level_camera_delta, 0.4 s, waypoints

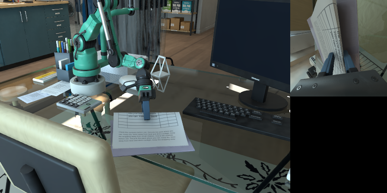R 8 384 691, 8 77 -64, -10 64 76, 22. Camera 412, 0 41 91, 100 -1 0

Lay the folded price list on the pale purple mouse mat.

R497456516506514495505
